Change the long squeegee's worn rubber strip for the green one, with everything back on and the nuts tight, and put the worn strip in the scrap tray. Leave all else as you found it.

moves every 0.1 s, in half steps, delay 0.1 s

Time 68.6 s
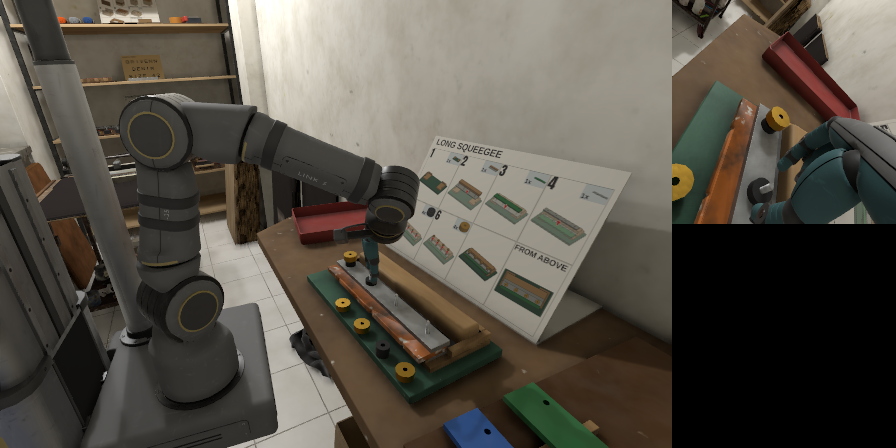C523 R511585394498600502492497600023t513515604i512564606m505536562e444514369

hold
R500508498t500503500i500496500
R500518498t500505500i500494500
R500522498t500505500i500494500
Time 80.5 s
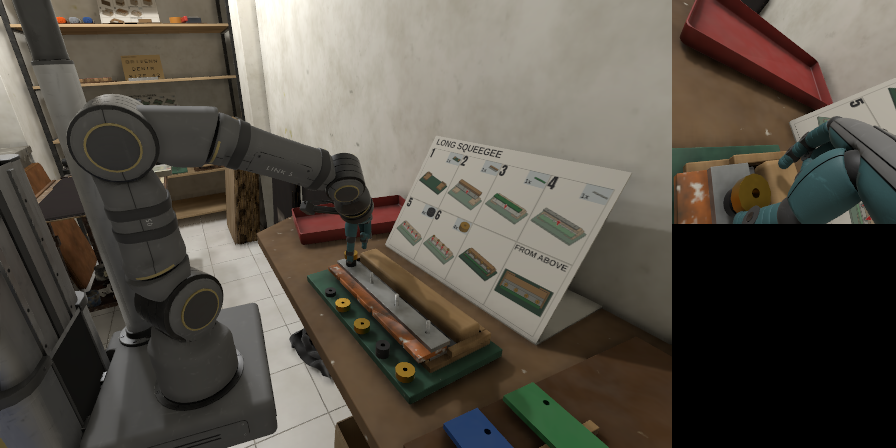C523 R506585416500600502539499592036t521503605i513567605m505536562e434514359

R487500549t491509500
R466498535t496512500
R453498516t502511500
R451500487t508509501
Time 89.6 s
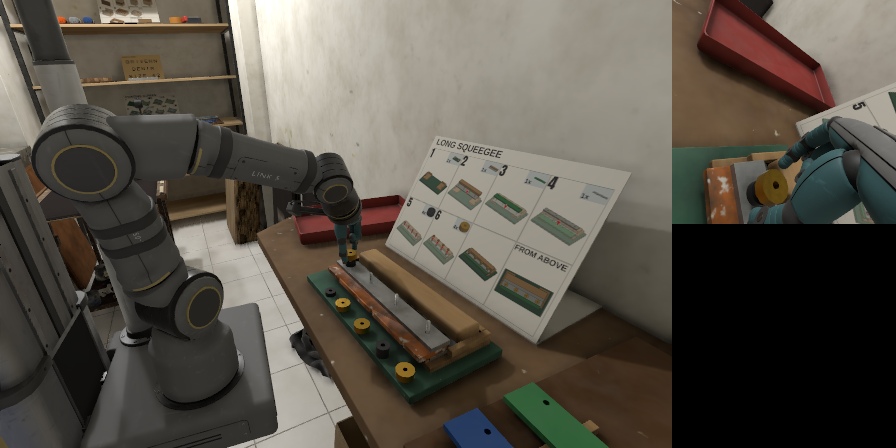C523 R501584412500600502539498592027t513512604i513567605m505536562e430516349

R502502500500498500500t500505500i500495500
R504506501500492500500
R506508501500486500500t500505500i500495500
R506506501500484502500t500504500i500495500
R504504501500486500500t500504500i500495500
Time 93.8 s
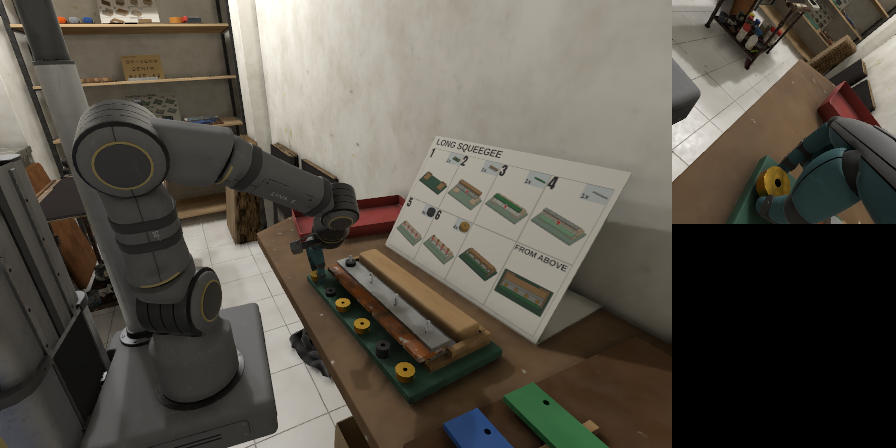C523 R484597411499600501463499593012t512521605i512555605m506537553e439516351

Rt500499500i500501500
Rt500498500i500502500
R502496498t500497500i500502500
R500480500t500495500i500506500m500500501
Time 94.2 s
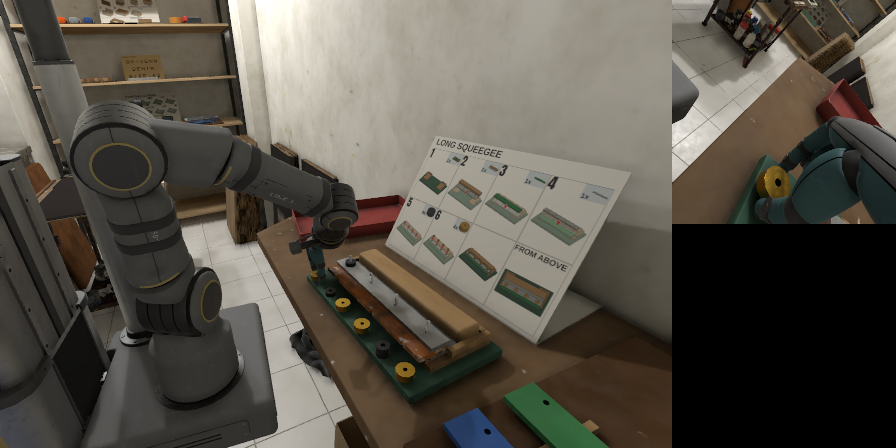C523 R484597411499600501464499593015t512519605i512557606m506537553e439516350

R502460500500502500500t500495500i500507500m500499505
R518438501502510500500t501496500m500500505
R543430499502520500500m500500505
R573438499502534500500t501499500m499500505
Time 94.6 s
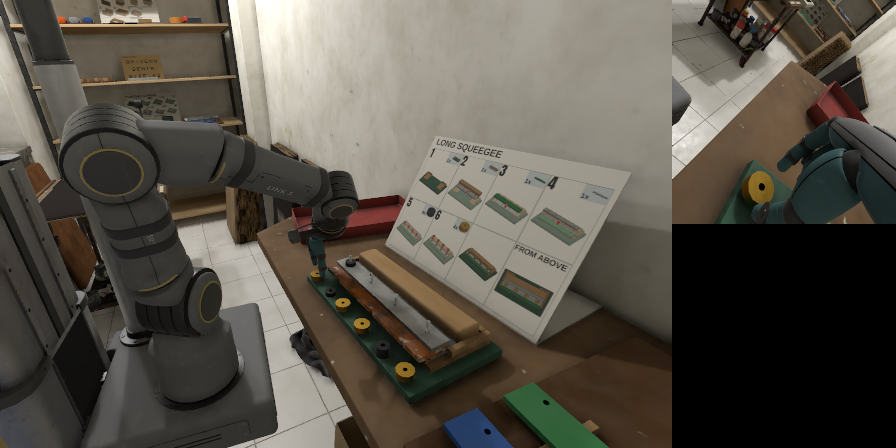C523 R484592411499600501466499594022t512515605i512564606m506536557e437517348

R594458498502542500500
R584488498502538500500i500499500
R561510499502528500500
R533516498m500500501
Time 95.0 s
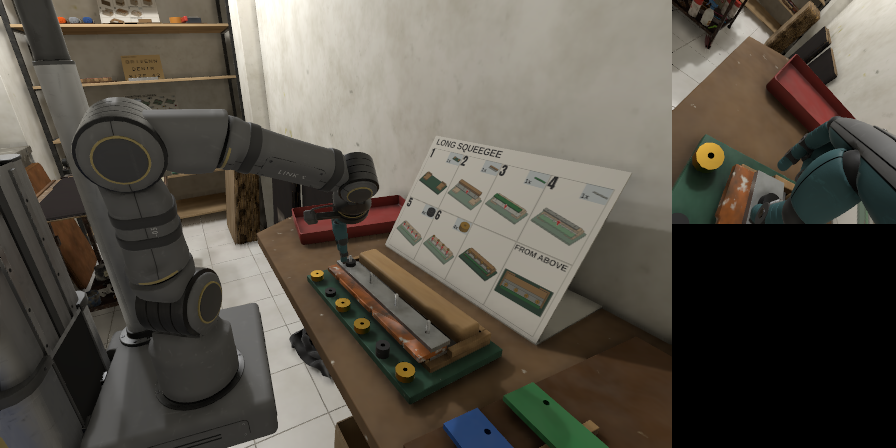C523 R498584411498600503488497599024t513514605i512565606m505536562e438515353

hold
R506504499
hold
hold
R502508500t500503500i500495500
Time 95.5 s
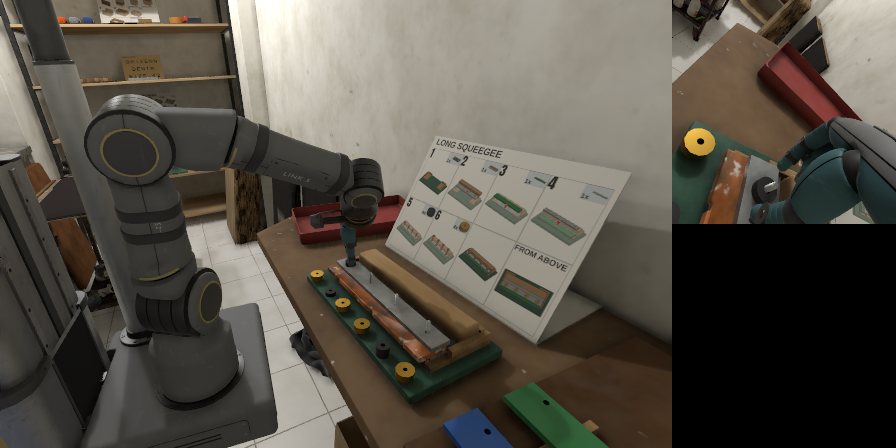C523 R501586411499600503492497600023t513514605i512564606m505536562e440515357

R504516503500498500500t500506500i500493500
R504520503i500493500
R504516503500496500500t500506500i500492500
R502510502t500505500i501492500
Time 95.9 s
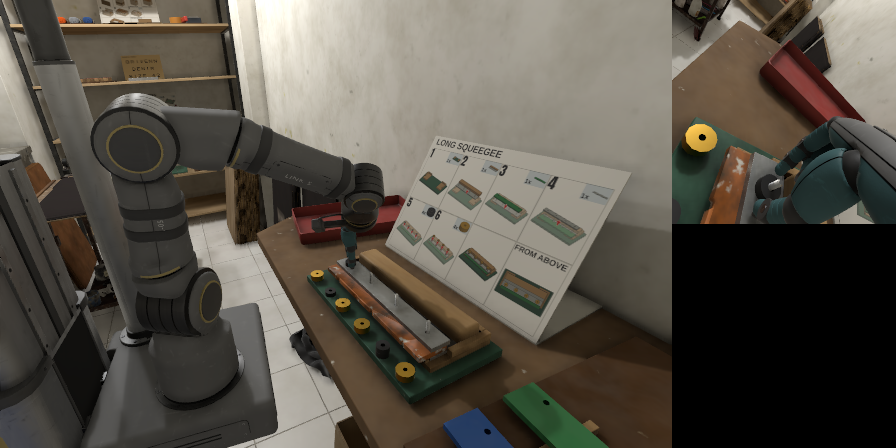C523 R501588411499600503491497600016t513518605i512559606m505536562e440514359

Rt500505500i501492500
Rt500506499i501492499
Rt500507499i500497499
Rt500504499i500495499
Rt500508498i501491497m500500499
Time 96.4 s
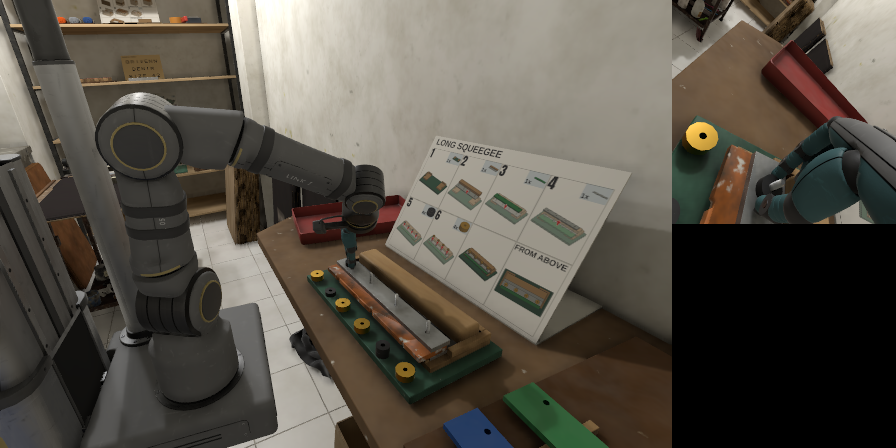C523 R501589412499600503490497599009t513522605i513551606m505536562e441514361

Rt501512497i502487496m500500497
R500502498
R500494498m500500497
R503486496m500500497
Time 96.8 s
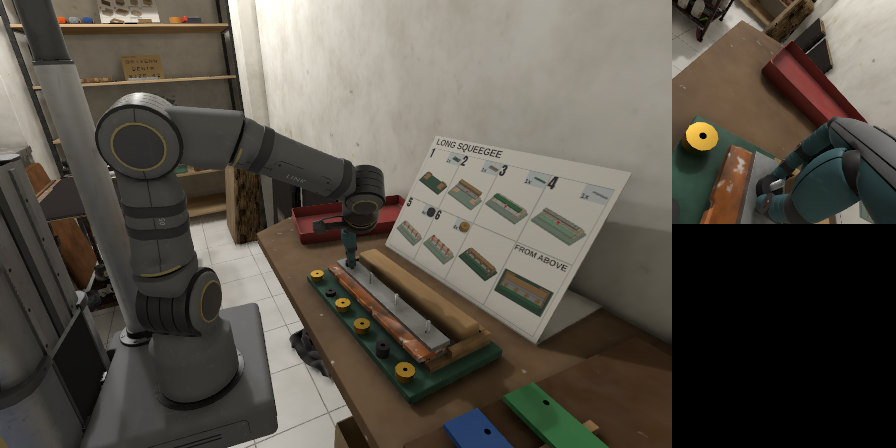C523 R501589412499600503490497599008t513522605i513550606m505536561e441514361

R503474496
R504466499
R504466499m500500497
R502472498
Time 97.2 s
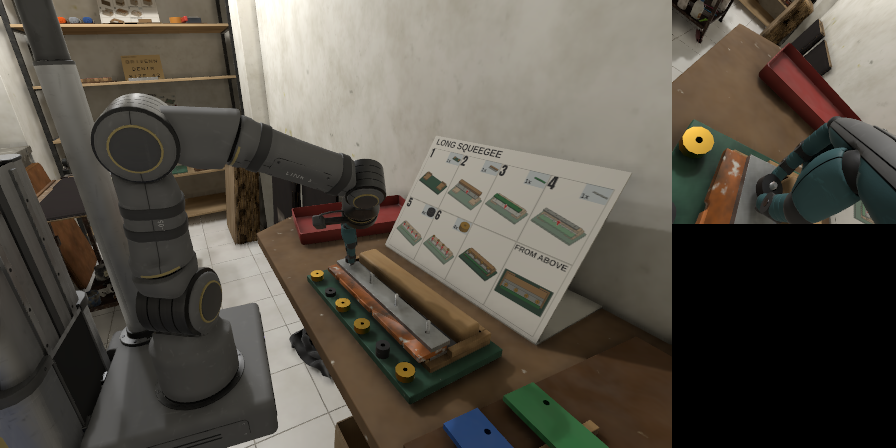C523 R501586412499600503490497599008t513523605i513551606m505537558e440515359

R494482487500492500500
R480492472500480500500t500511497m500500498e497506471
R466510453500472500500e493510456
R454526439500466500500
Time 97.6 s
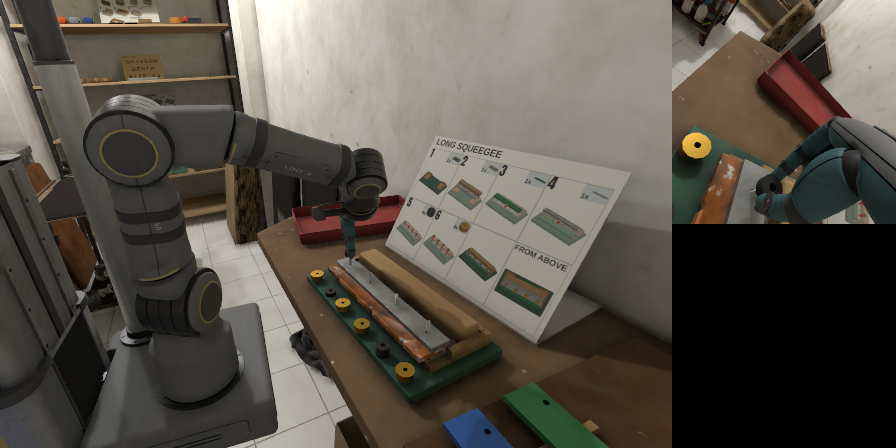C523 R501582411499600503488497599008t513523605i513551606m505537555e439515356

R452542437500466502500m500501498
R457552444500468502500
R472554463500476502500
R485548479
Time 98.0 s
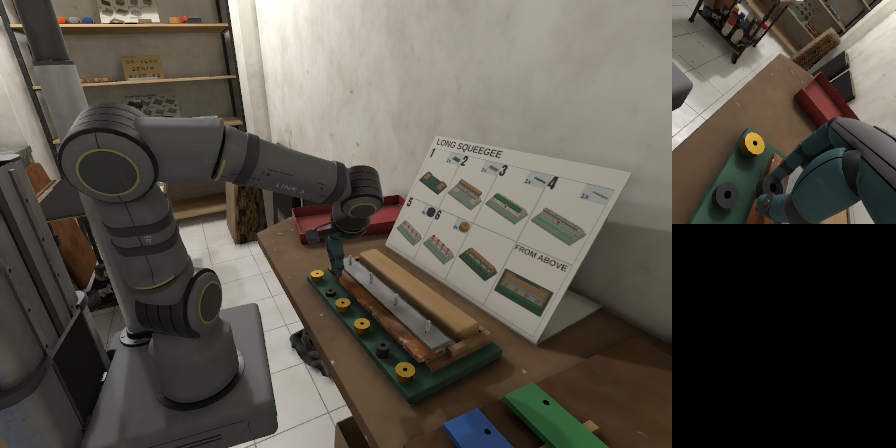C523 R493588400498600503468497595009t512523605i513551606m505538553e438517348

R495534493
R498520498
R500510500
hold
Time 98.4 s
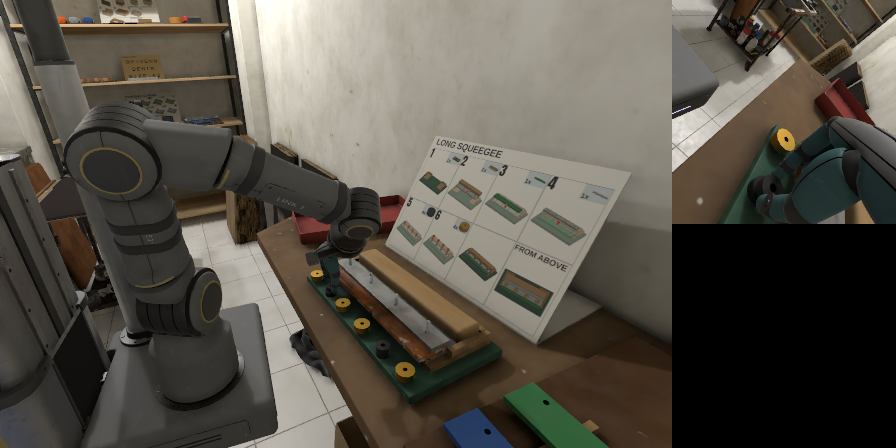C523 R491594398498600503462496592009t512523605i513551606m505538552e439517350

hold
hold
R502500500500504500500t501506499i501494498
Rt500501500i500500501
R502500500500504500500t500499500i500501500
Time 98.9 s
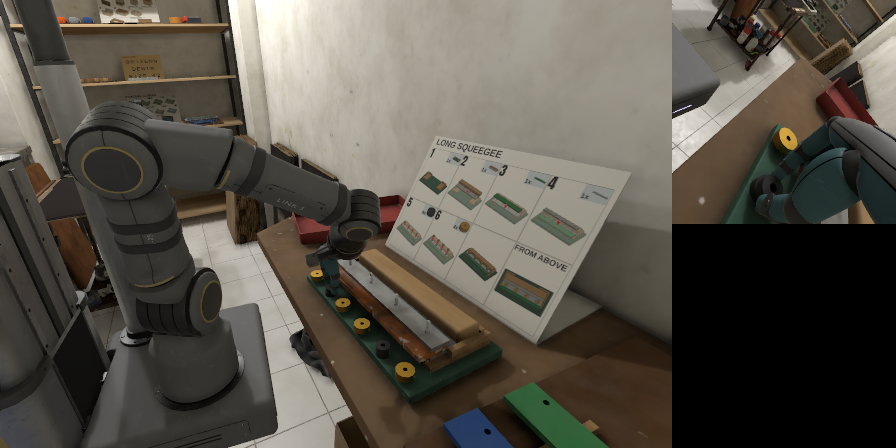C523 R491595398498600503462497593009t512523605i513550606m505538552e439516350

Rt500498500i500501500
Rt500498500i500502499
R500496500t500497500
R500480498t500493500i499511499m500499504
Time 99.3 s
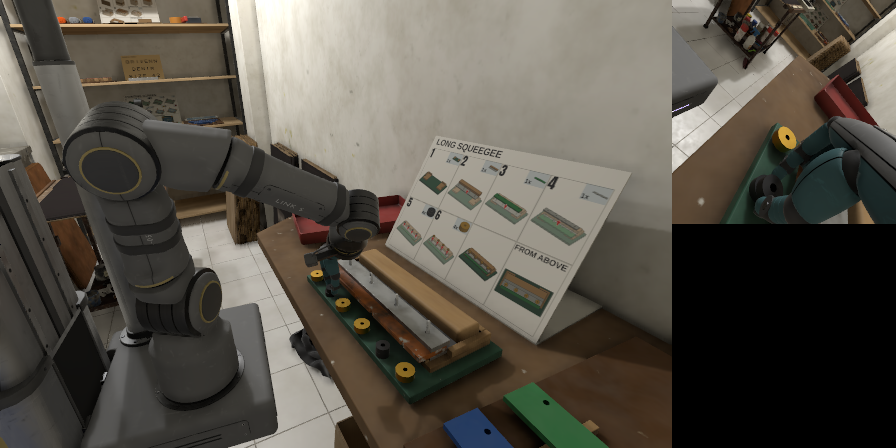C523 R491595398498600503464497593012t512520605i513553606m505538552e439517349

R503460496500504500500t500488499i499515499m500499503
R516446491498526500500t500491500i500513500m500499507
R529444483498552500500t500496500
R543456477498576500500m500500505
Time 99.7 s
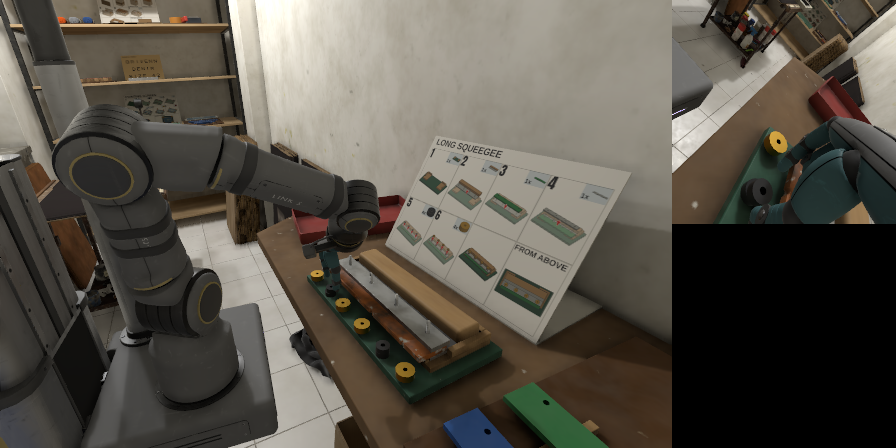C523 R492590397498600503468497595027t512511604i512566605m505537556e437517347

R550472472498592500500m500500504
R556484471496598499500
R558490470496602501500
R560492470498602502500
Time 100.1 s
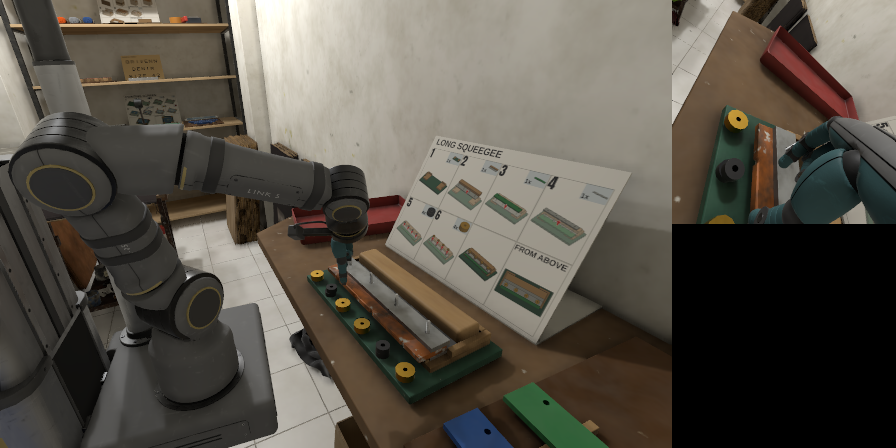C523 R499584394499600501515499599029t512511605i513568606m505536562e428518344

R560492468498602502500
R560494470498600502500
R557496473498594502500
R544508479498574500500
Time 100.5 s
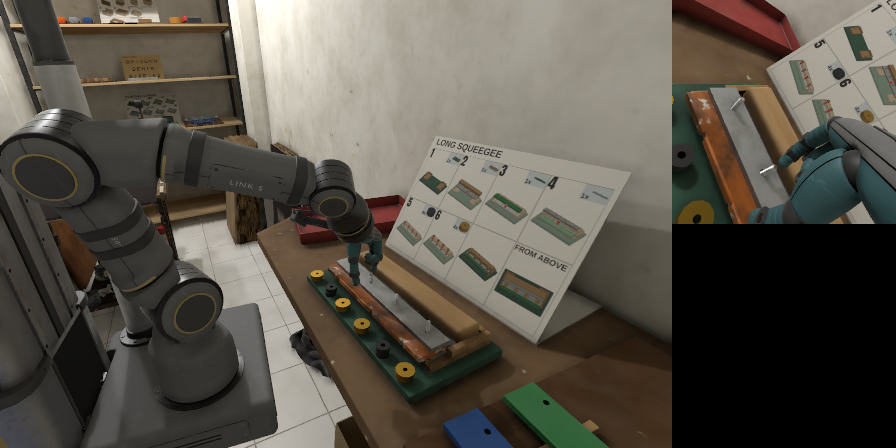C523 R509583389498600500567501574029t512511605i513568606m505536562e422517350

R529518485498552500500
R516520491
R507512495500512500500
hold
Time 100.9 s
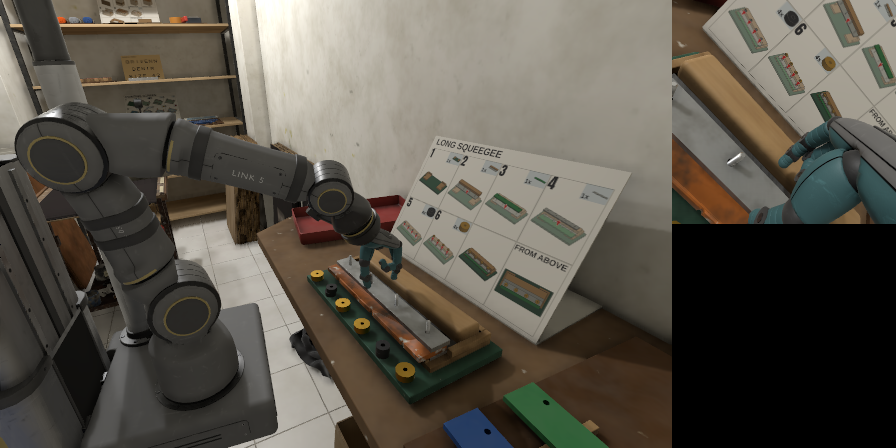C523 R515585387498600500588502547029t512511605i513568606m505536562e422516356

hold
hold
R502506498t501502500i500498500
R503514496500498500500t501506499i501494499m500500499
R503522496t500501500i500499500m500501500
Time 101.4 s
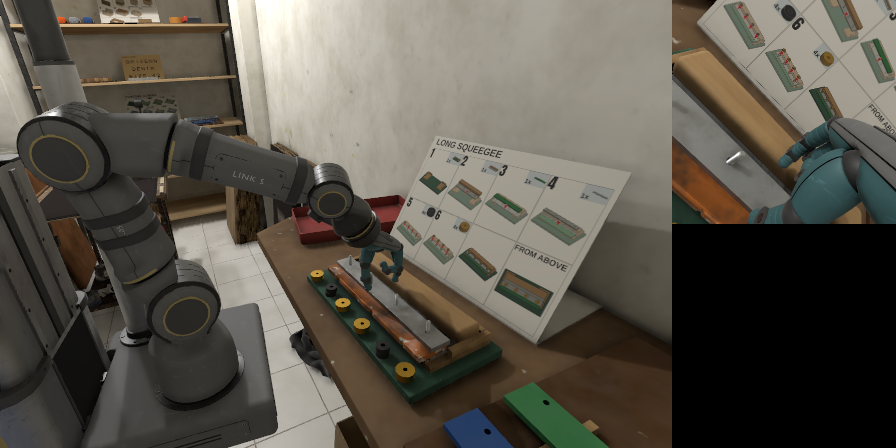C523 R515585387498600500589502545029t512511605i513568606m505536562e422516357

R503524496
R503524496m500500501
R502522498t500499500i500501500
R502516498
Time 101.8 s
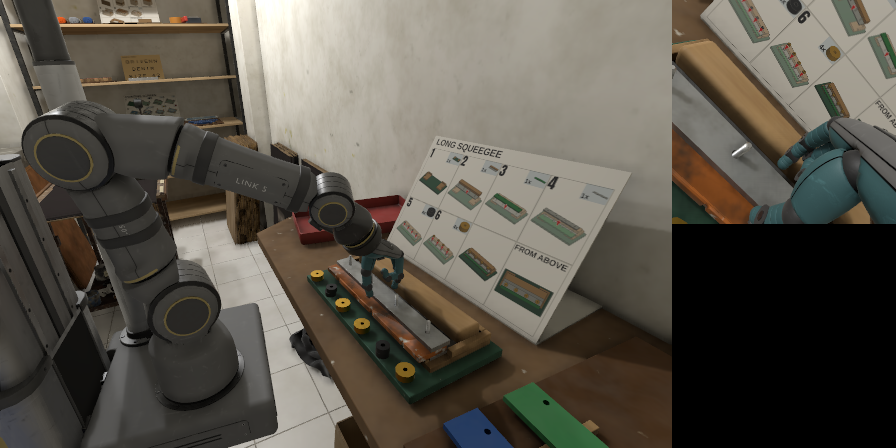C523 R515589386498600500589502546026t513512605i513566606m505537562e424516357

R502512500
hold
hold
hold
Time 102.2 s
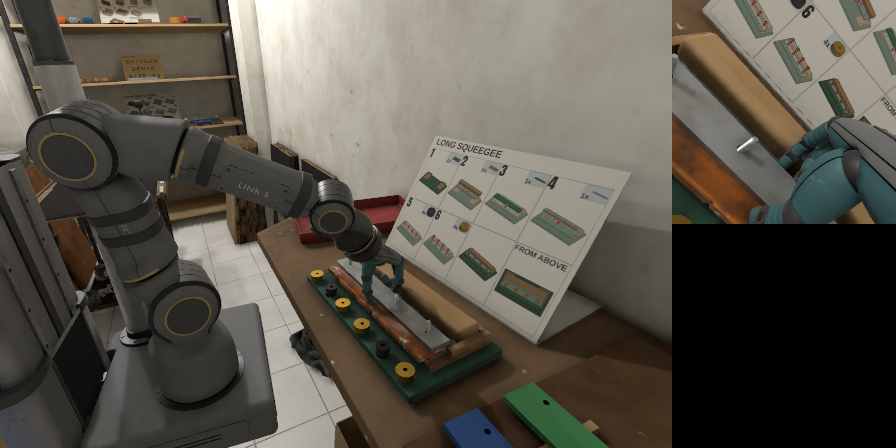C523 R515591386498600500589502546026t513512605i513566606m505537563e425515357

R500502500t500505500i500495500
hold
R500500500i500494500
Rt501506500i500499500
hold
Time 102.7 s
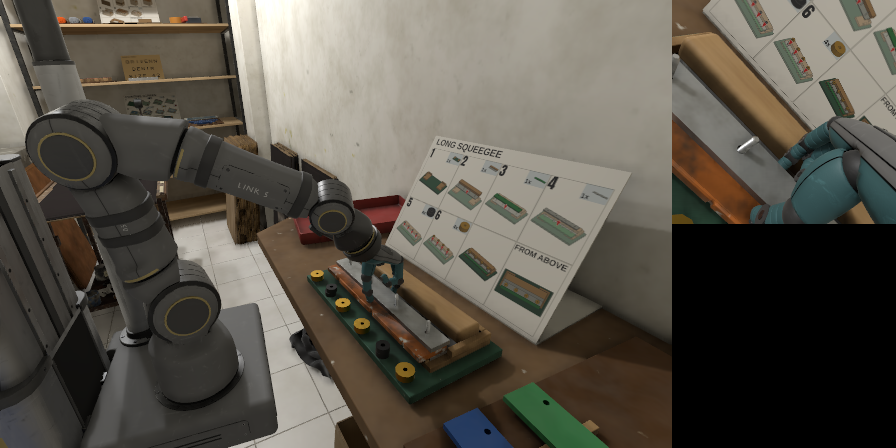C523 R515591386498600500589502546023t512514605i513563606m505537563e425515357

Rt500505500
Rt500506499
hold
Rt500506499
Rt500504499i500494499m500500499
Rt501509499i501488498m500500498
Rt501514497i501483496m500500497
Rt502516496i502484496
Ri502484496m500500497
Rt501516496
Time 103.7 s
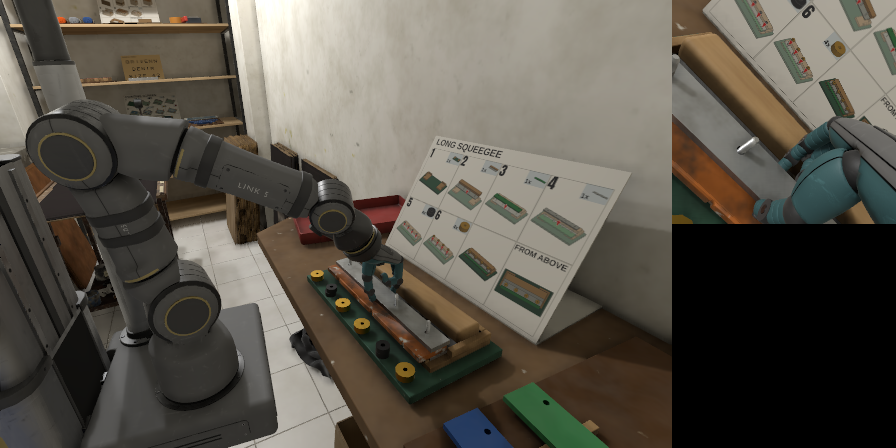C523 R515591386498600500589502546018t513519604i513562605m505537560e424515357

Rm500500497
R500498500
R500492500e500490498
R500486500m500500497e500484498
R502486500
hold
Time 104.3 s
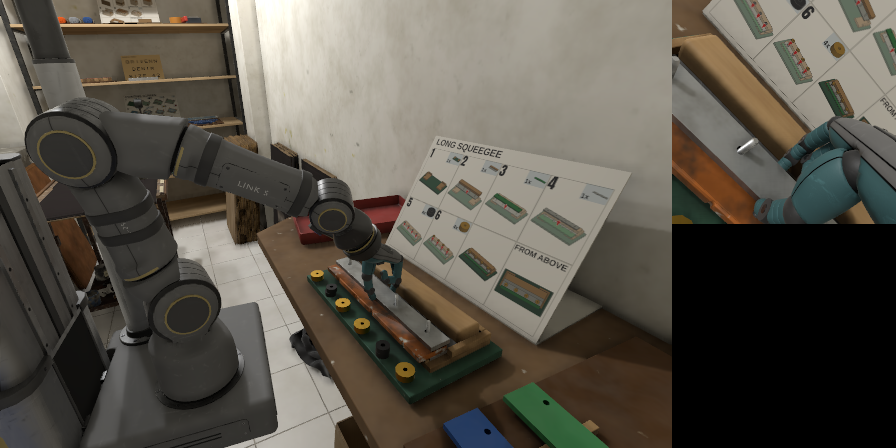C523 R515590386498600500589502546018t512519604i513562605m505537556e424514357

Rm500501498
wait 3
R502498498
hold
hold
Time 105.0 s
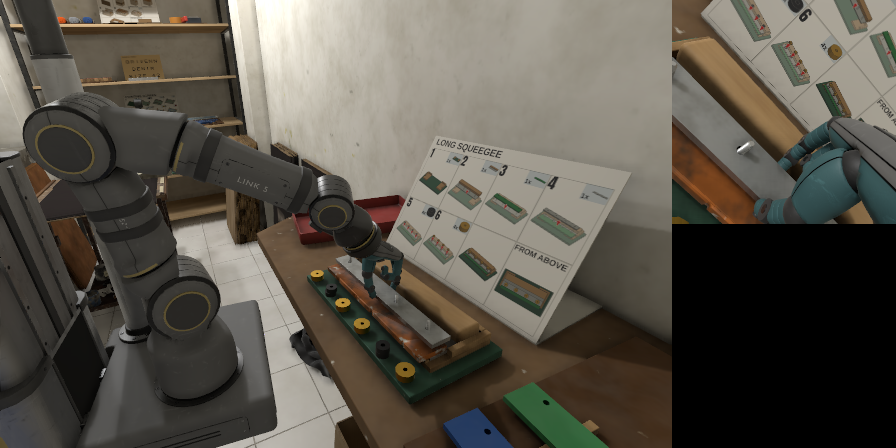C523 R515590386498600500589502546018t512519604i513562605m505538553e425513357

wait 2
R502492500e500494500
R502484500e500486500
R502482500e500482500
R500486500
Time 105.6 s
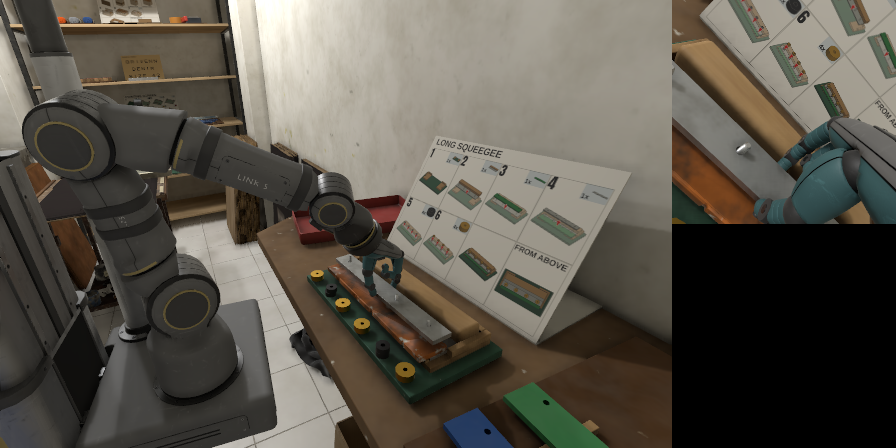C523 R515588386498600500589502546018t512519604i513562605m505538553e425513357

hold
hold
hold
R502496498
R502486498e500486500
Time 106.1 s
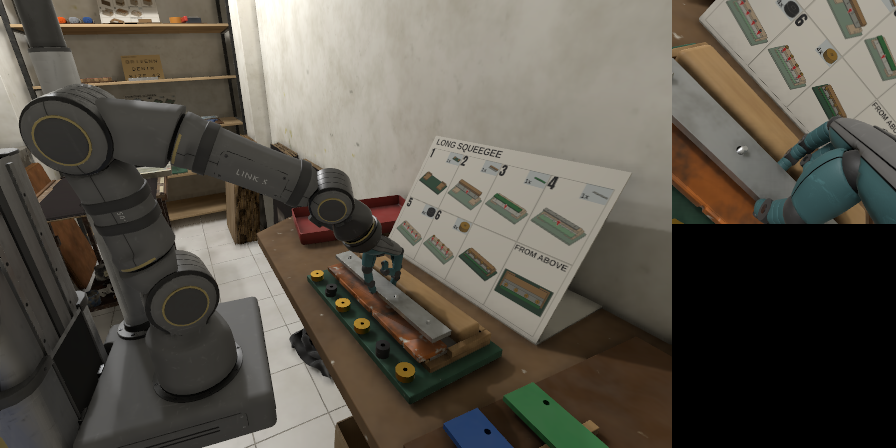C523 R515587386498600500589502546018t512519604i513562605m505538553e425511357

R502472498e500472500
R502462500e500462500
R500468500e500466500
R500480500
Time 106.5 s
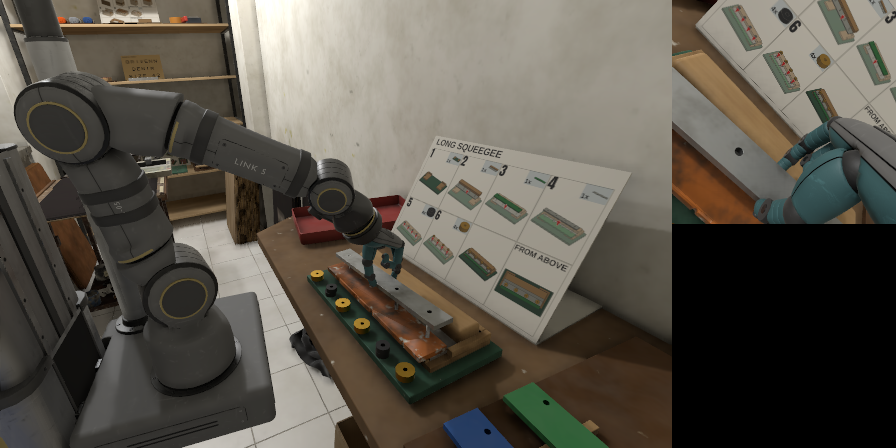C523 R515583386498600500589502546018t512519604i513562605m505538553e425508357

hold
hold
hold
hold
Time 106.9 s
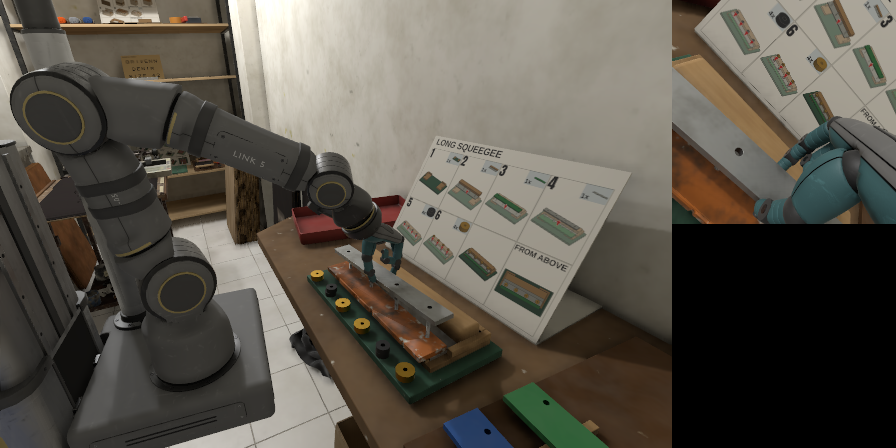C523 R515581386498600500589502546018t512519604i513562605m505538553e425505357

R502492498
R502488498e500490500
Re502488500
hold
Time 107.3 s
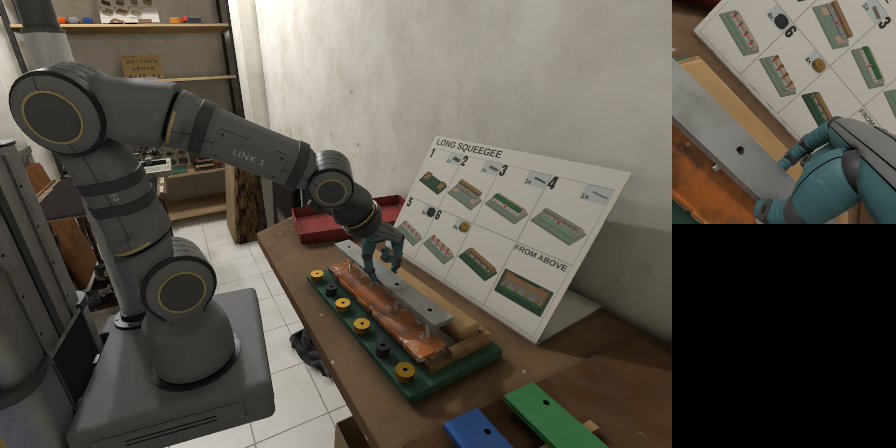C523 R515580386498600500589502546018t512519604i513562605m505538553e425505357

hold
hold
R515500509
R532500516500502498500
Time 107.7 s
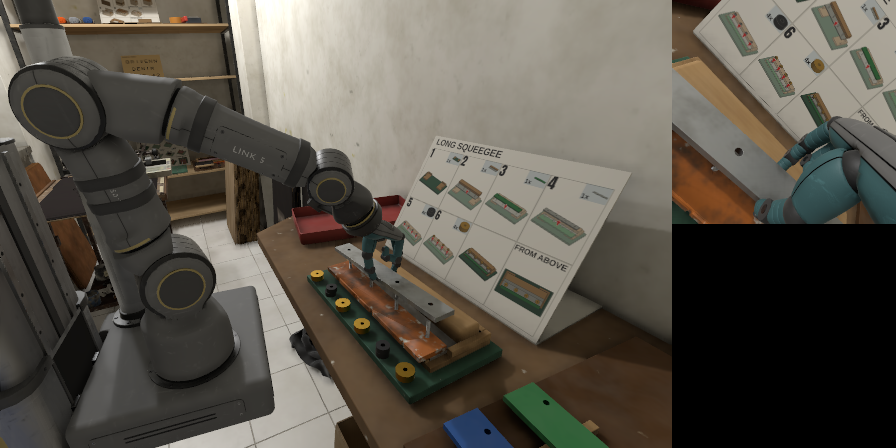C523 R515580386498600500589502546018t512519604i513562605m505538553e425504357

R550502525
R560502529501502496500
R562506531503502496500
R558514530503502494500
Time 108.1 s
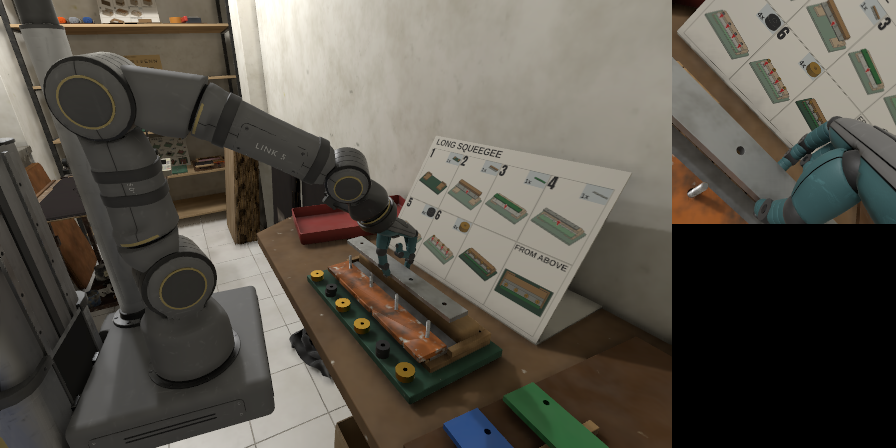C523 R522581389499600500589501545018t512519604i513562605m505538553e432502361

R543526522
R526536513
R511534504
R502526500
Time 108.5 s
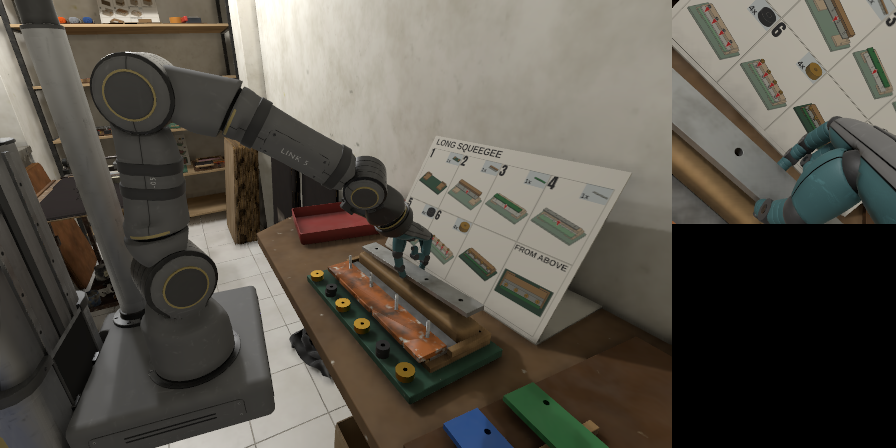C523 R530585394501600501589499545018t512519604i513562605m505538553e440502367

R500514500
hold
hold
Rt502516496
hold
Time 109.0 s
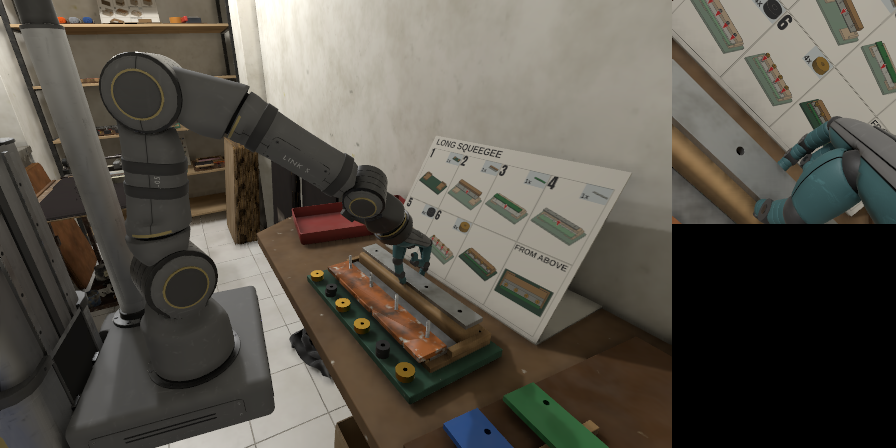C523 R530588394501600501590499545018t512519604i513562605m505538553e442502368

hold
R500502500t501508499i500492499
R500504500t499500500i500499500
Rt500499500i500501500
R500504500t500498500i500501500
Rt500497500i500501500
Rt500496500i500502500
Rt501488500i501508499m500499503
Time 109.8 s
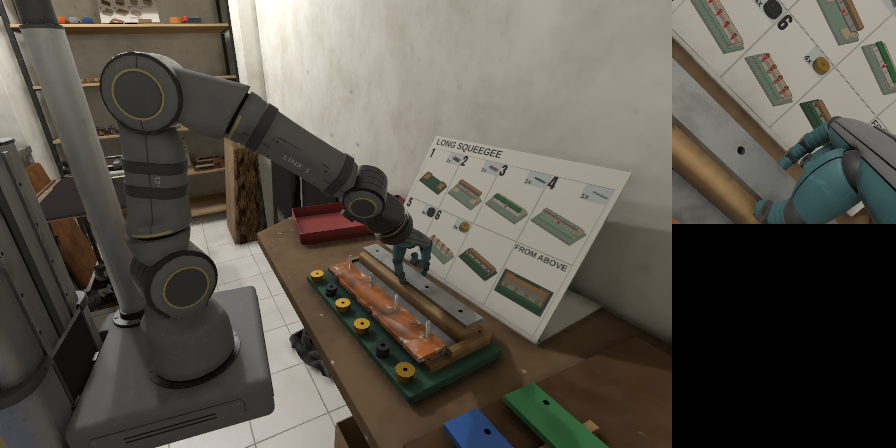C523 R530588394501600501590499545020t512518604i513565606m505538553e442502368

R500500500t501482500i500511499m500499506
R502484500t501481500i500508500m500499506
R498464498i500503500m500500505
R472452485501498496500t500499500m500500504
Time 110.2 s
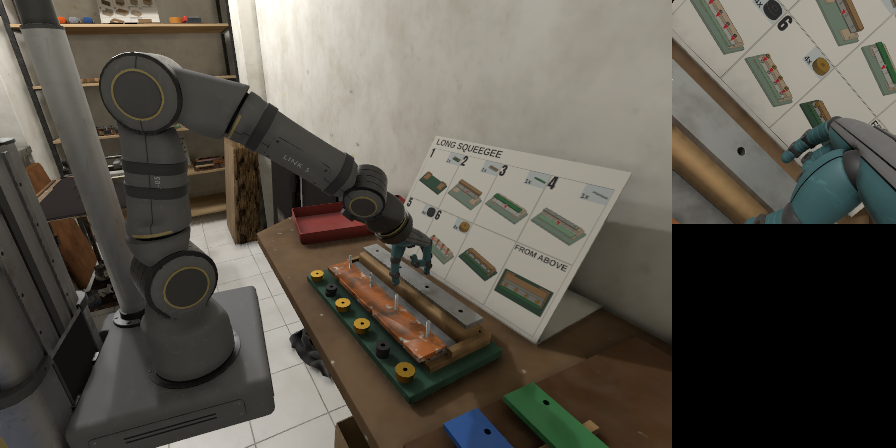C523 R530587394501600501590499545041t513502604i513575605m505536559e442502368

R439454467503498494500t500504500i500499500
R407476451506498491500
R398498448506498489500m500500501
R420524460
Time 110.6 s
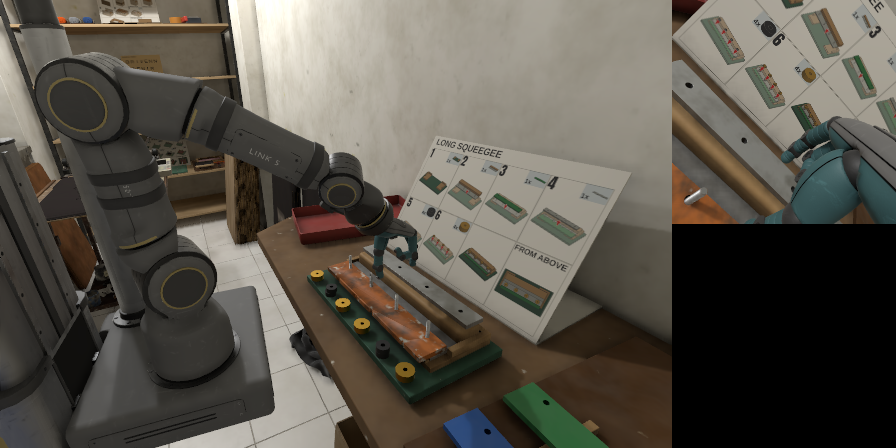C523 R522581390504600503589495545040t513503604i513574605m505536562e430503359

R453538478
R483534491
hold
hold
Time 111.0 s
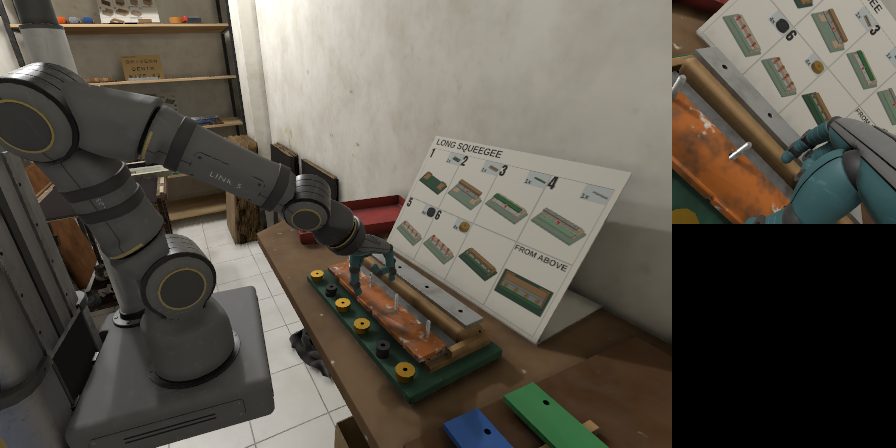C523 R512586385508600505589491546038t513504604i513574605m505536562e420506352

R500502500
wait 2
Ri500501500
Rt500497501i501505501m500501510
Rt500492500i503510500m499510527
Rt500488499i504513499m498535540
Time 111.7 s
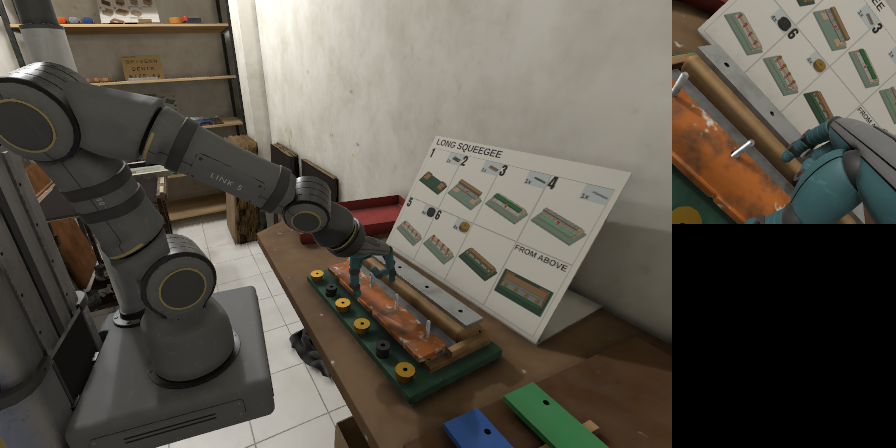C523 R511586385507600505589491546041t513502605i513577606m505536567e420505352

Rt500488499i504510499m499547534
Rm499544517
Rm500526503
Rm500512499
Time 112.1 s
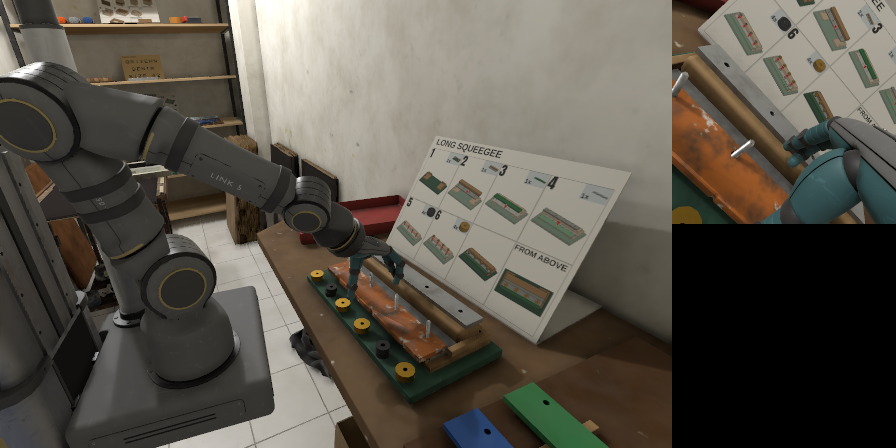C523 R511586385507600505589491546080t512490603i517588605m504578606e420505352

hold
hold
hold
R502506500t500508501i500496500m500496500
R504512499t500514501i500491500m500490500
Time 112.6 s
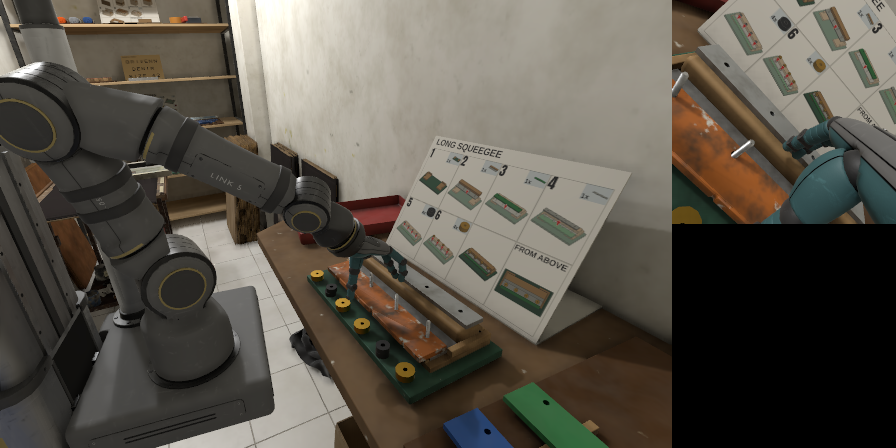C523 R511586385508600505589491546080t513489603i518587605m503590605e420505352

R504520499t500514501i500489500m500488500
R507522497t500506500m500488500
R507524497t500504500i500499499m500495500
R507522497i500501500m500499500
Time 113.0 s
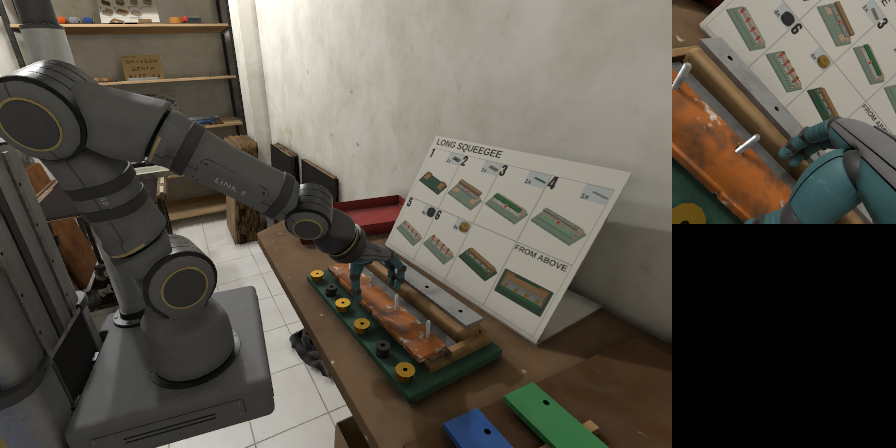C523 R512589385507600505589491546060t513503604i518575605m504577605e422505352

R507516497500498500500i500499500m500498500
R504508499i500498500
hold
hold
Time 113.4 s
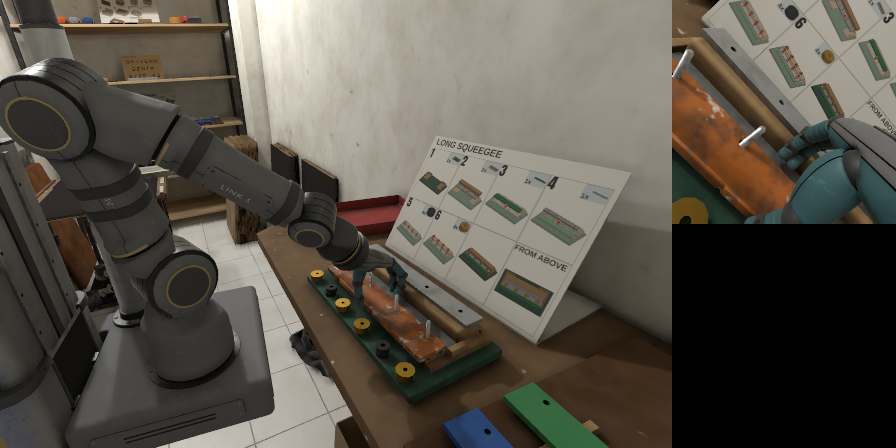C523 R513592384507600505588491546057t513505604i518575605m504575605e425505351

hold
R504498503 B499499500
R507498505 B497498500
R510500510 B494496500
R515500517 B492495500
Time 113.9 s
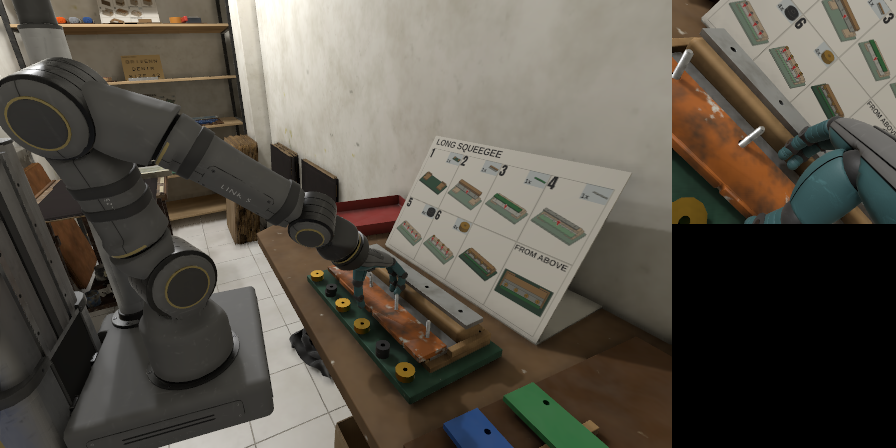C523 R513591384507600505588491547057t513505604i518575605m504574605e425505351

R519500520 B490494500
R521500522 B489493500
R521500522 B490493500
R517500517 B492495500
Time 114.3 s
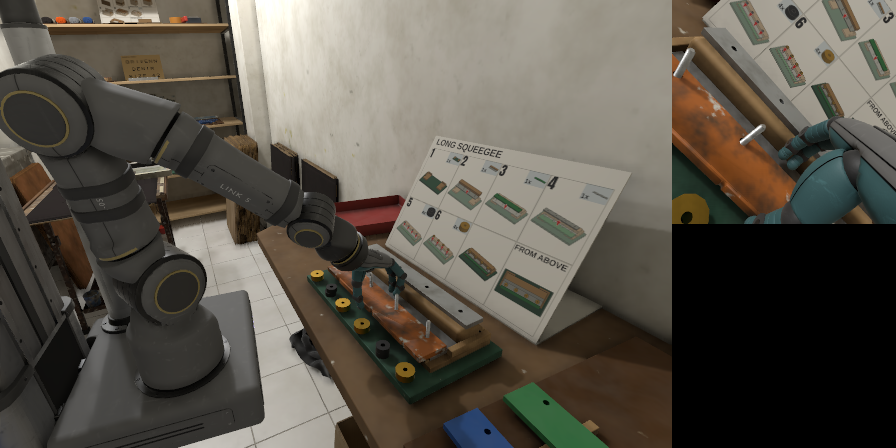C523 R512592384507600505588492547057t513505604i518575605m504574605e426504349

R514500515 B494497500
hold
hold
hold
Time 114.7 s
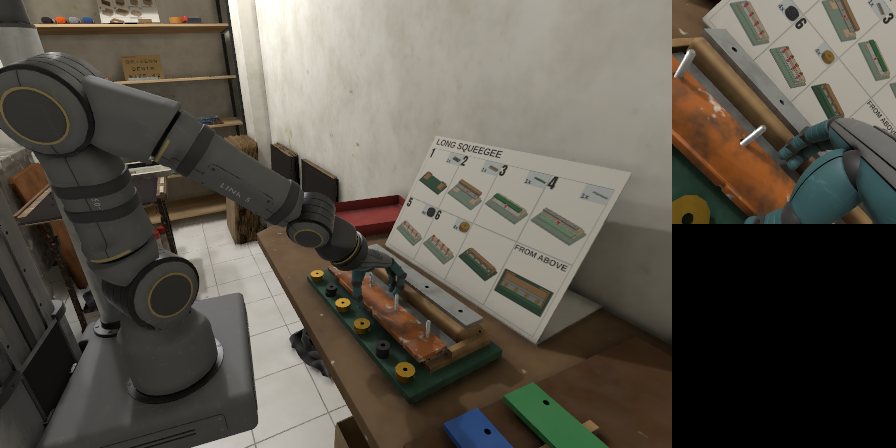C523 R512591384507600505588491546057t513505604i518575605m504574605e427503349

hold
hold
R500502500
R500504500
R500506500500502500500
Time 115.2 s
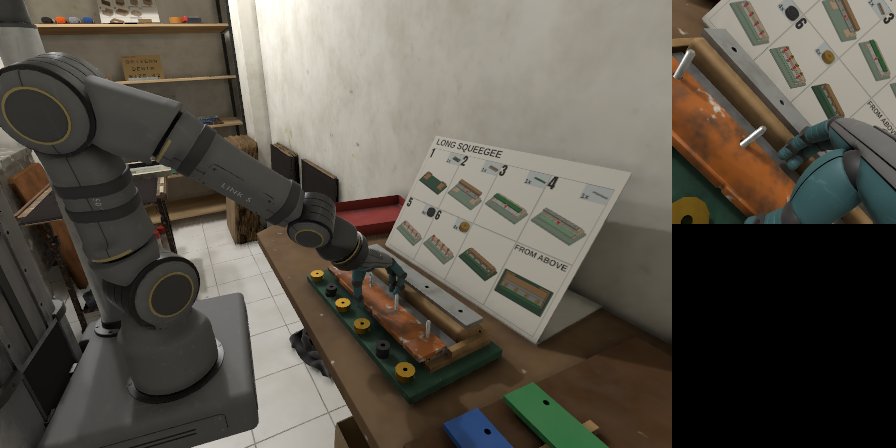C523 R512592385507600505588491546057t513505604i518575605m504574605e427503349

R502508500
R502508502
R502508502
R500506500
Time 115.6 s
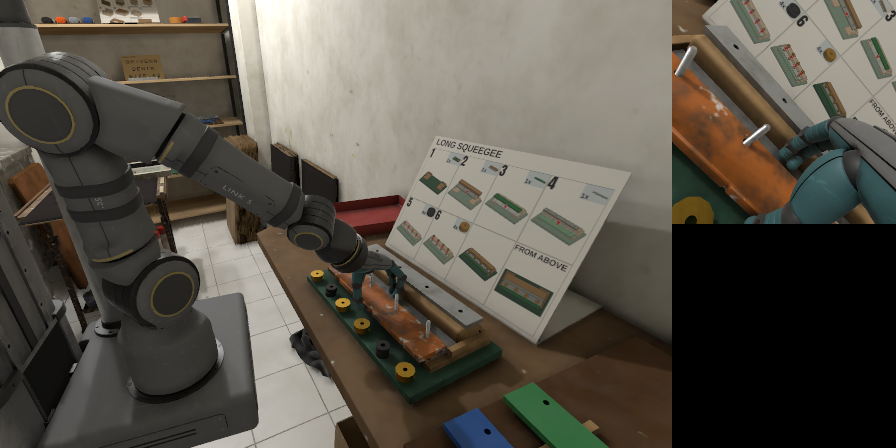C523 R512593385508600505588491546056t513505604i518575605m504573605e428503349

R500506500m500501500
R500506500
R502504500m500502500
hold
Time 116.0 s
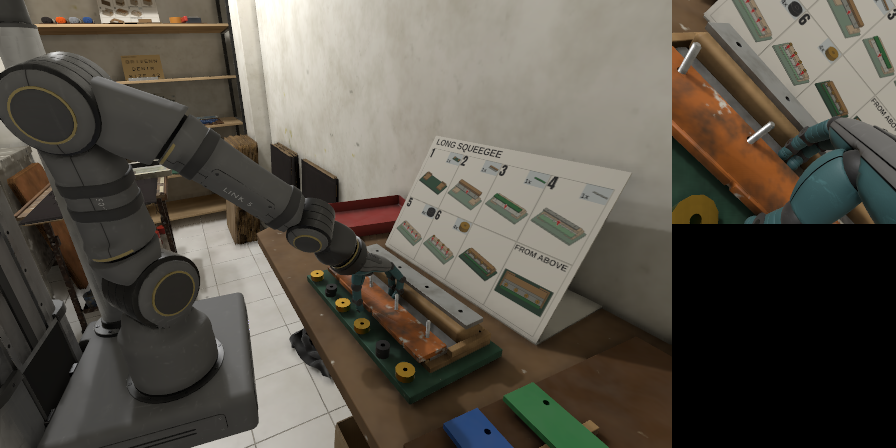C523 R512594385508600505588491546056t513505604i518575605m504573605e428503349

hold
hold
Rt500505500i500495500m500495500
hold
Rt500505500i500495500
